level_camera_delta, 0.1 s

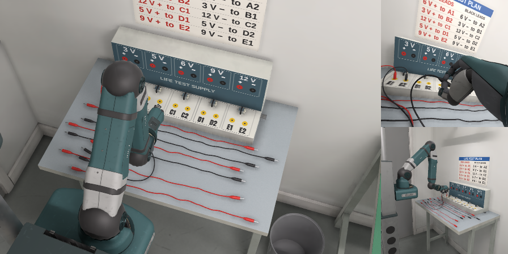R -133 1357 944, -17 78 60, 60 -41 69, 0, tips 16 38 105, 19 56 108, 6 45 62. Base. Camera 1517, 0 83 55, 100 0 0

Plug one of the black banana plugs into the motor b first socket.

R447512495507493512500t501513493i504484488m500499501 B500500500
